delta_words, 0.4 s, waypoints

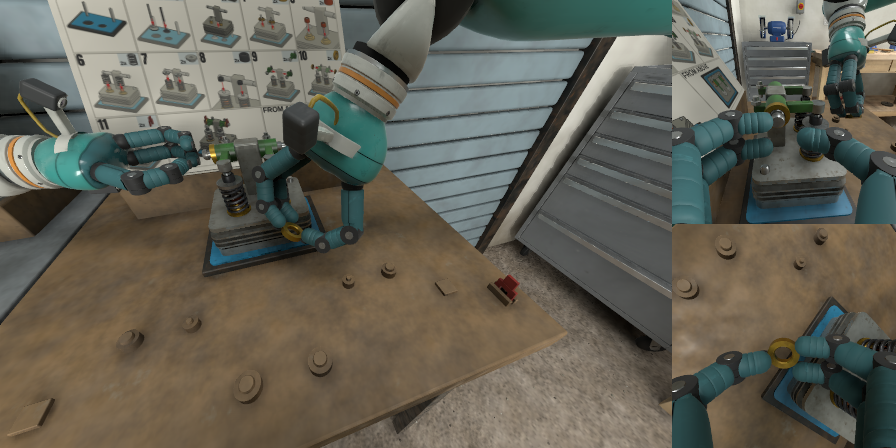R -50 173 192, -48 86 -16, -79 -35 50, 17, tips 0 -19 129, 12 17 131, -12 14 130. L -186 123 281, 97 7 22, 22 4 -97, 18, tips 0 19 129, 12 -17 131, -12 -16 130. Base. Head -17 40. Camera 251, 0 64 77, 100 0 0

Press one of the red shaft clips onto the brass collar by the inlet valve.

R right 13 up 21 away 51 tipnear 19 cw 13 tipleft 19 close 15t500505497i500494497m500496498 L left 46 down 5 near 69 tipaway 13 cw 5 tipleft 22 close 5t500497499i500504499m500504499 B500500500 E501500
